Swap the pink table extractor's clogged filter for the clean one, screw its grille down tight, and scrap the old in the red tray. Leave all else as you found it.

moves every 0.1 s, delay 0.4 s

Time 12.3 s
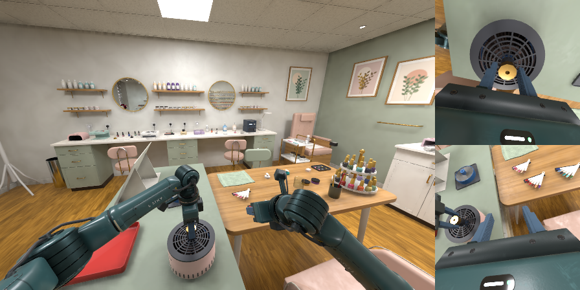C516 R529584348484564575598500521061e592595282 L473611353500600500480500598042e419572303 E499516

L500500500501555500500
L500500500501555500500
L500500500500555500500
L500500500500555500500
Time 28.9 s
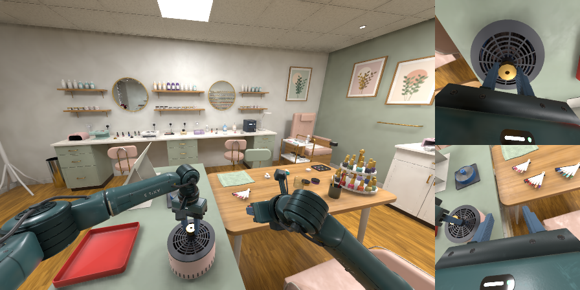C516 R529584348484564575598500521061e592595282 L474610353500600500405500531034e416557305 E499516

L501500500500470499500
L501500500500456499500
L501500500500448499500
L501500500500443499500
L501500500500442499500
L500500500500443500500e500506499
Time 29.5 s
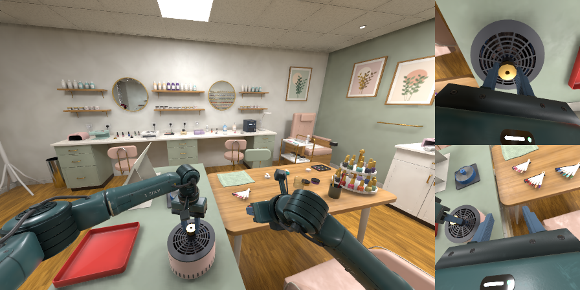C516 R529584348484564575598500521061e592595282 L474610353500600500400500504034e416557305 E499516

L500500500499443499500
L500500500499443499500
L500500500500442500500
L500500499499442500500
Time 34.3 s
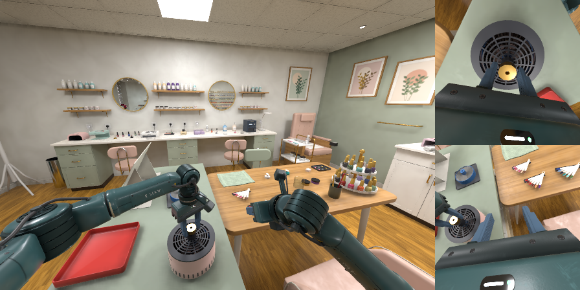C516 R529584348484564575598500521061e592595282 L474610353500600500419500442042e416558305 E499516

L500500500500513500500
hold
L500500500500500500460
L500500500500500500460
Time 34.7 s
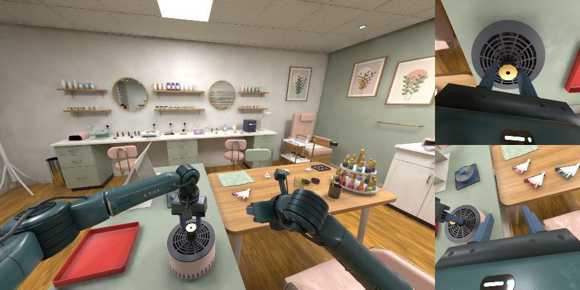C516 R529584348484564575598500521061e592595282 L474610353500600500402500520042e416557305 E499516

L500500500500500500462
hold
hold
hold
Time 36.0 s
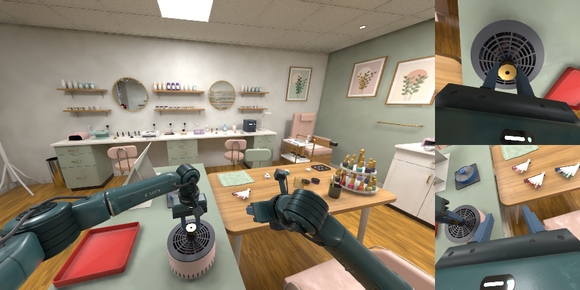C516 R529584348484564575598500521061e592595282 L474610353499600500406499465034e416557305 E499516

L500500500500443499500
L500499499500443500500
L500499499500443500500
L500499499499443499500
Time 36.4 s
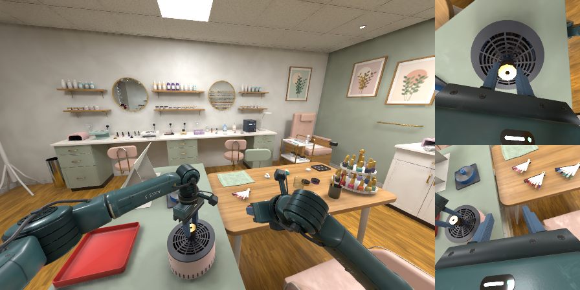C516 R529584348484564575598500521061e592595282 L474610353500600500464500407034e416560305 E499516

L500499499499442499500
L500499499499443499500
L500499498499443499500
L500499498499442499500
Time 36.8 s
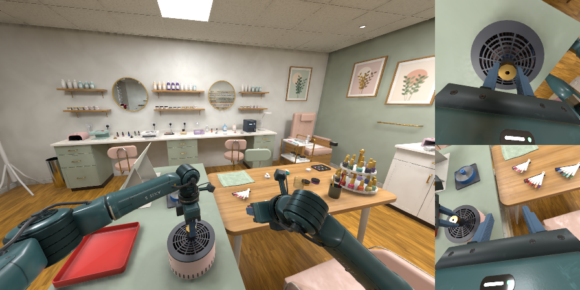C516 R529584348484564575598500521061e592595282 L474610353500600500545500411034e416561304 E499516

L501499498499442499500
L501499498499443499500
L501499498499443499500
L501499498499443499500e502508499
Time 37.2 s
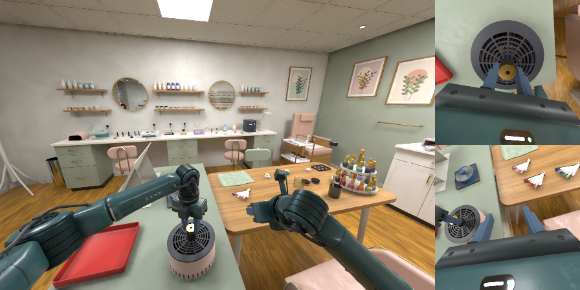C516 R529584348484564575598500521061e592595282 L474610353500600500597501474034e417562304 E499516

L501499498500443499500
L501499498500443499500
L501499499500445498500
L501500499500457499500
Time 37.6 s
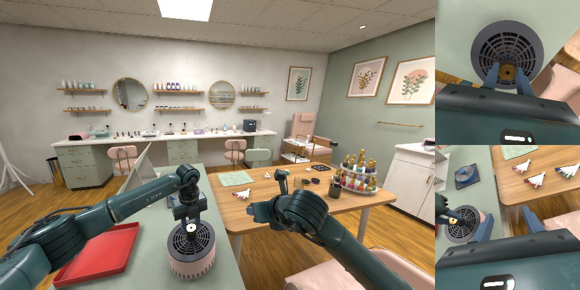C516 R529584348484564575598500521061e592595282 L474610353499600500584501555034e418564304 E499516

L501499499499471499500
L501498499499485500500
L501497499500495500500
hold
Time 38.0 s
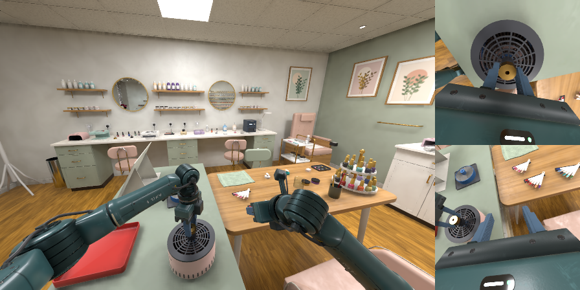C516 R529584348484564575598500521061e592595282 L474609353500600500519500598034e418567304 E499516

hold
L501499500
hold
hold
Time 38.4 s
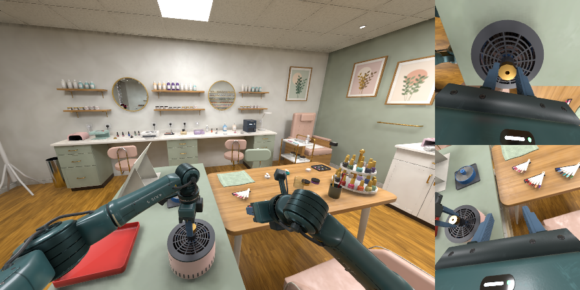C516 R529584348484564575598500521061e592595282 L474609353499600500499500600034e419568304 E499516

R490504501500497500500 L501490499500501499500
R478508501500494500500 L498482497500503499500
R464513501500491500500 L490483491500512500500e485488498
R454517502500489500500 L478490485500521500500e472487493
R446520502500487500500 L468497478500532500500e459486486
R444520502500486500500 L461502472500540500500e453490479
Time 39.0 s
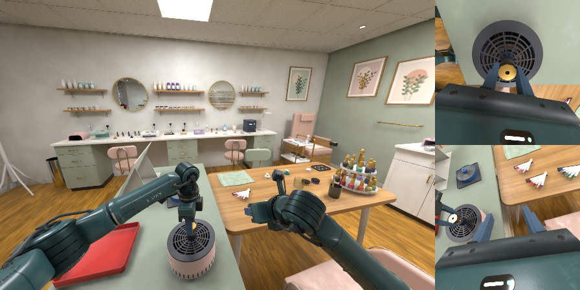C516 R526585348482564575597500524061e591595282 L474606352500600500501500600034e418567304 E499516

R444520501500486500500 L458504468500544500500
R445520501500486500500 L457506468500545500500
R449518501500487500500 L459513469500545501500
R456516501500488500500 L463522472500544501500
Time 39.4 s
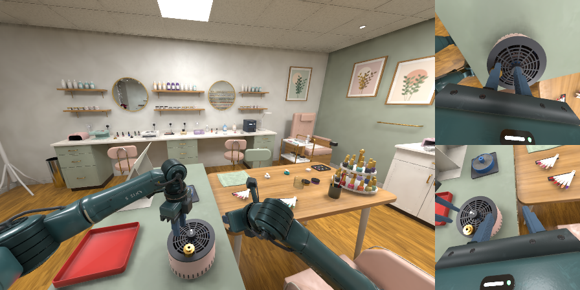C516 R503593349468564570591500542061e579599286 L461603344500600501544499590019e402561299 E499516

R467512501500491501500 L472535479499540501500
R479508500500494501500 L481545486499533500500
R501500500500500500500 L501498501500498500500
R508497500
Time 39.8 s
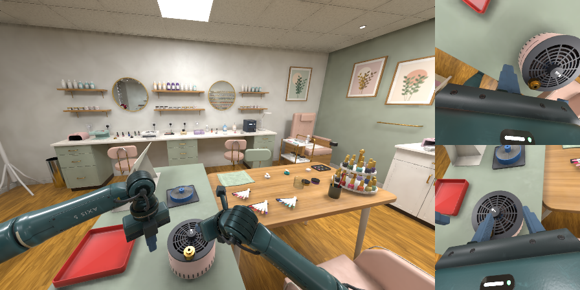C516 R484600350457564564583499556061e571600289 L446607332500600501586500552000e388562289 E499516

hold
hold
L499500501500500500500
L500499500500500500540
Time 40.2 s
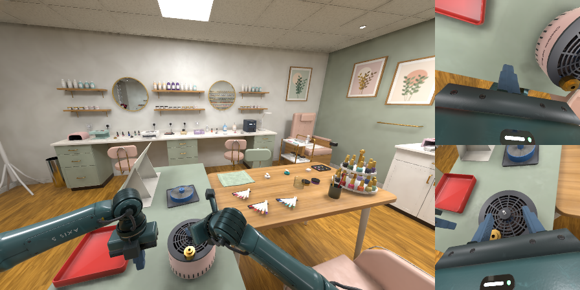C516 R479602350454564561580499561061e566600290 L442613329501600501595499532000e382565281 E499516

R506498499 L503499501499499499540
R512495497 L507498501496497497540
R523492495 L515497503493493495540
R531490493500499500500 L521495504490490493532
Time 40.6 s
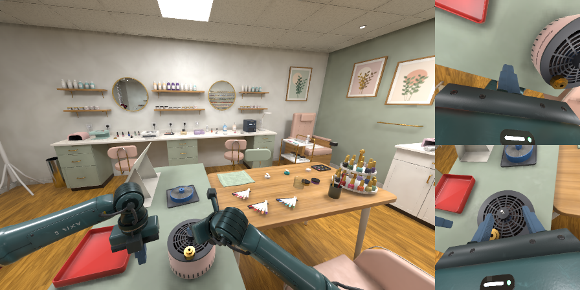C516 R479602350454564561580500560061e567600290 L442612329500600500594500533000e383564283 E499516

R534489492 L526494506488488491500
R532489492500499500500 L529493507486486490500
R525491494 L531493507485486489500
R517494496500499500500 L532492508484485489500
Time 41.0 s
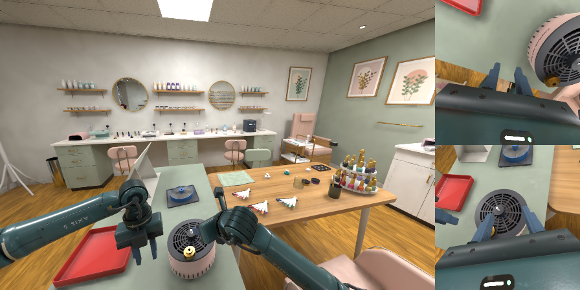C516 R486599348454564561580500560061e571600289 L446611330505600493592498540035e385564285 E499516

R509497498 L531492508485485489500
L530492508486486489500
L526493507488488491500
L521493506490490492500
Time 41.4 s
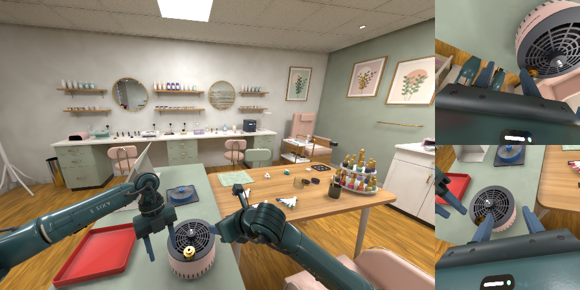C516 R498595345453564561579500561061e583599285 L458608333523594476581495558054e393566291 E499516

L516495504492493494500
L511497503495495496500
L506498502498497498500
hold
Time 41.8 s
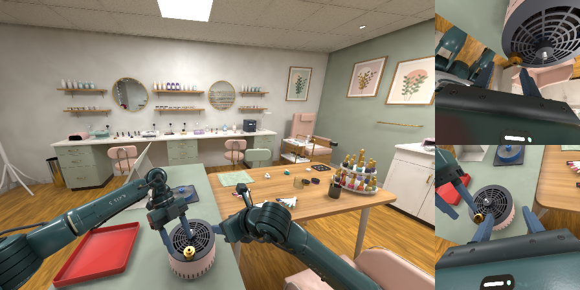C516 R499595345452564561579500562061e585598284 L470605336541584464568498574054e401569296 E499516

hold
hold
hold
hold
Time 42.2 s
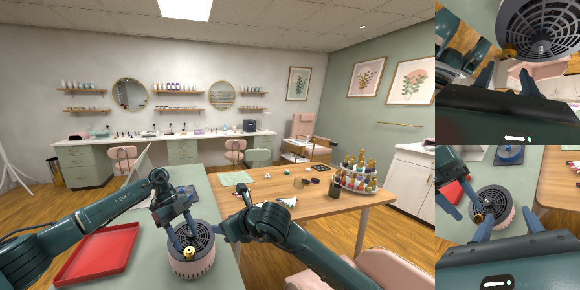C516 R499595345453564561579500562061e585598284 L474604337548579462563500578054e404570297 E499516

L499501500
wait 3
L502509499
L504518499
L504521499499501500500
L502518499500501500494
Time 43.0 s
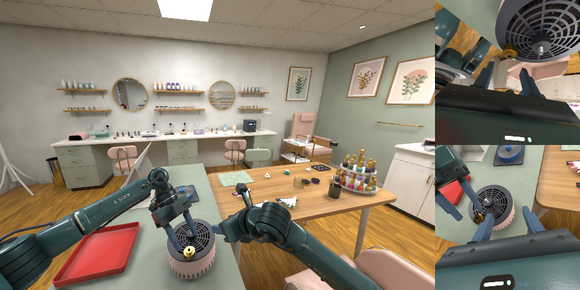C516 R499595345452564561579500562061e585598285 L474604337548579462563499578054e404570297 E499516

L501515499
L500512499
L500506500
hold
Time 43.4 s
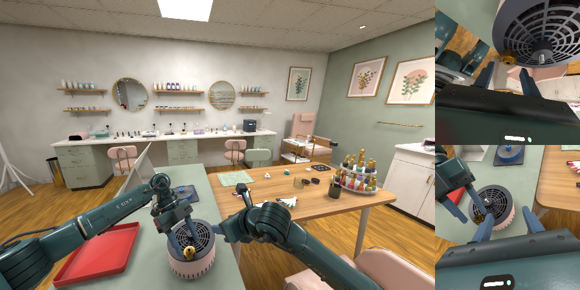C516 R499595345452564561579500562061e585598284 L475610337548579461563500578054e405573297 E499516

hold
L500500500500500500460
L500500500500500500460
L500500500500500500460
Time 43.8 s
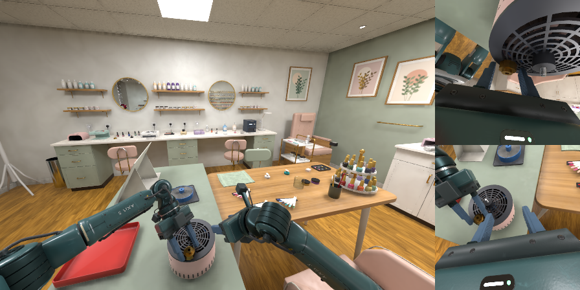C516 R499595345452564561579500562061e585598284 L475615336548579461563500577048e405575296 E499516

L500500500500500500462
hold
hold
hold
hold
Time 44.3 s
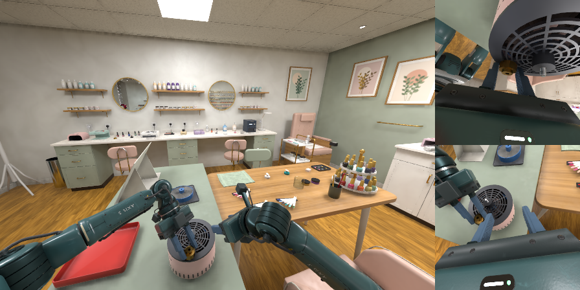C516 R499595345452564561579500562061e585598285 L475615336548579461563500577035e405575296 E499516

L500493500502500502500
L498485500504500504500
L493481498508501508500
L486484496511502512500
L479491493514502515500
L474497491516502517500
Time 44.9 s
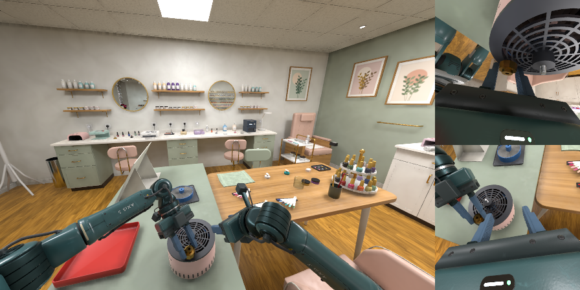C516 R499595345453564561579500562061e585598284 L475613336546580463563499577035e405574296 E499516

L471501489517503517500
L471502489517503518500
L471502489517503518500
L471502490517503518500
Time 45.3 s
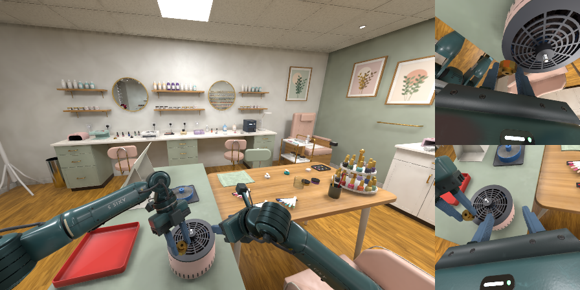C516 R499595345452564561579500562061e585598284 L469608334530593478565497576035e400568296 E499516

L471502490517502517500
L470502490517502518500
L471504490517503518500
L473507491517503518500
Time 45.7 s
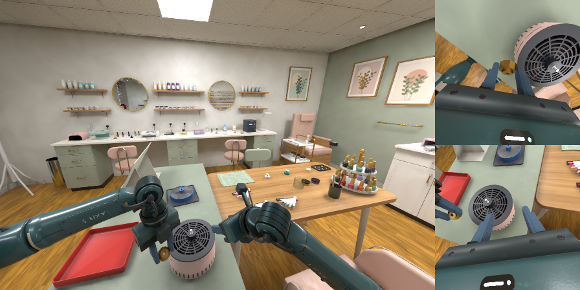C516 R499595345452564561579500562061e585598284 L456608330504600502570496572035e391563291 E499516

L477512494517502518500
L481517498517502517500
L487522500515502515500e506507504
L491524499512502512500e508503507
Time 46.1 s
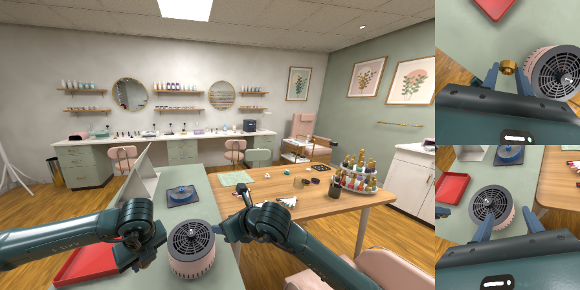C516 R499595345452564561579500562061e585598284 L444610326479594528574496568035e385561286 E499516

L494523498509502509500e509499509
L496522496507501508500e511500511
L497524497507501507500e516500514
L499525500507501507500e520500517
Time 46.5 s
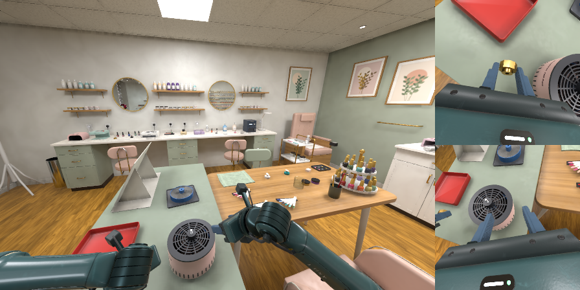C516 R499595345453564561579500562061e585598284 L437618325460577549576498565035e385564285 E499516

L499520501505501505500e518502513
L500514500503500503500e513502509
L499511500
L500509500500500501500
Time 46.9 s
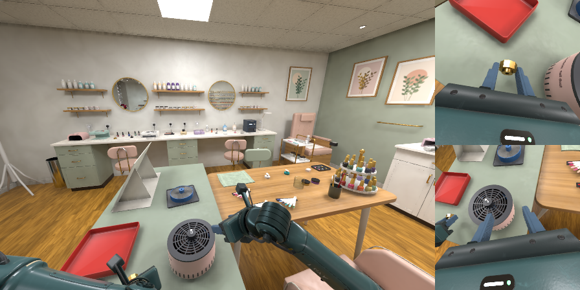C516 R499595345453564561579500562061e585598285 L435628324453566558578499563035e390564289 E499516

hold
hold
hold
L500501500
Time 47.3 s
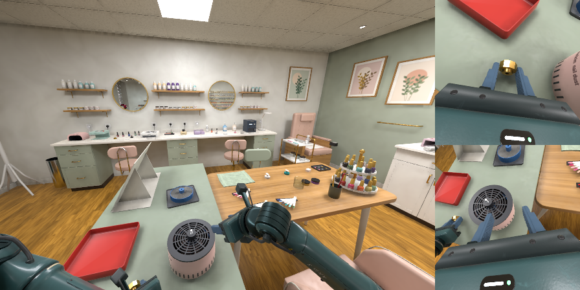C516 R499595345452564561579500562061e585598284 L435634324451562561578500563035e395565293 E499516

L500502500500500500515
hold
hold
hold
L500500500499500499500
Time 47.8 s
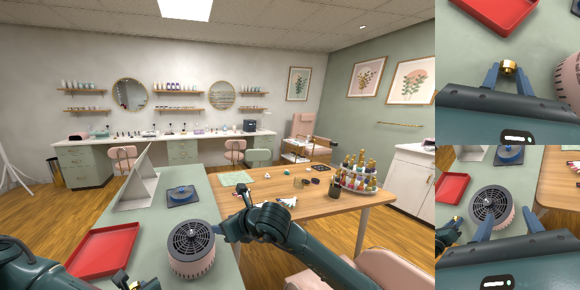C516 R499595345452564561579500562061e585598285 L435635324450561561578501563036e396565294 E499516

L500500500495500496500
L500500500490500492500
L500500500484500487500
L499499500480500483500
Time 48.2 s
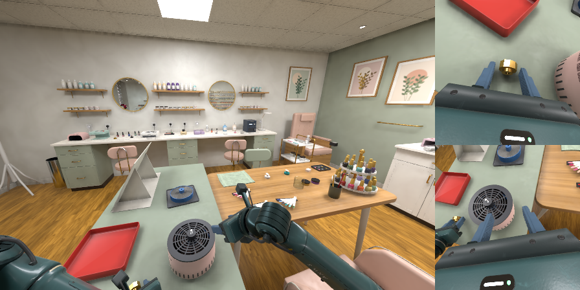C516 R499595345452564561579500562061e585598284 L435635324450562561578501563050e396566293 E499516

L500499500478500482500
L500499500478500482500
L501499501478500481500e485488485
L500500500478500481500
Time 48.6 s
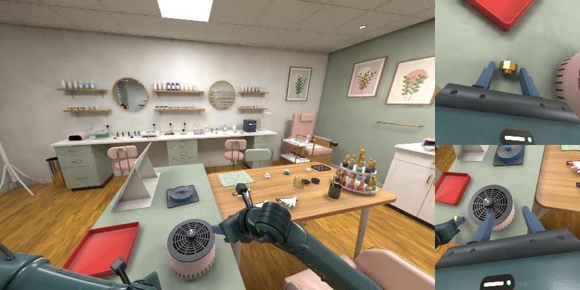C516 R499595345452564561579500562061e585598284 L435635324460578549578501563050e390562290 E499516

L500500500478500481500
L500500500478500482500
L501500500478500482500
L501500500478500481500
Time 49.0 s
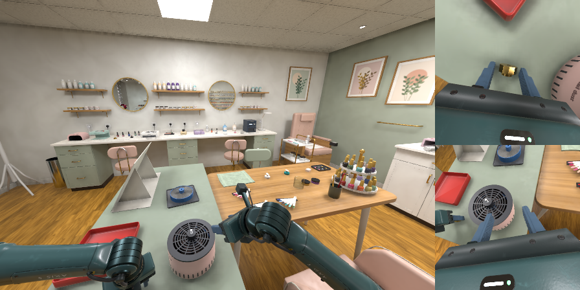C516 R499595345452564561579500562061e585598284 L435635324484597520578500563050e381556282 E499516

L501501500478500481500
L501501499478500482500
L501500499482501485500
L501500499487501489500
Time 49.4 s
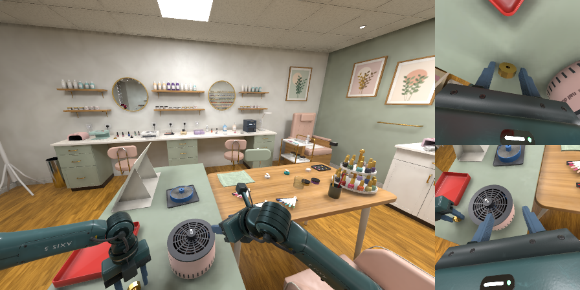C516 R499595345453564561579500562061e585598285 L435635324510599487578500563050e379556280 E499516

L501500499493500494500
hold
hold
L500500500500500500460
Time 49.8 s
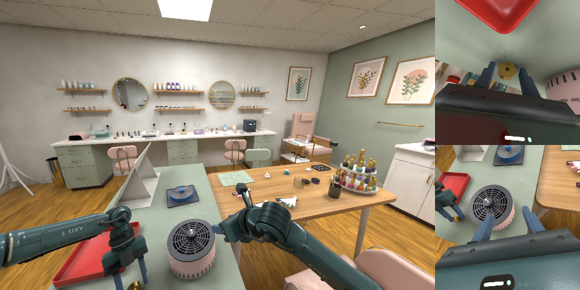C516 R499595345453564561579500562061e585598284 L435635324532586460578499563050e383561283 E499516

L499500500500500500460
L499500500500500500460
L500500500500500500460
hold
hold
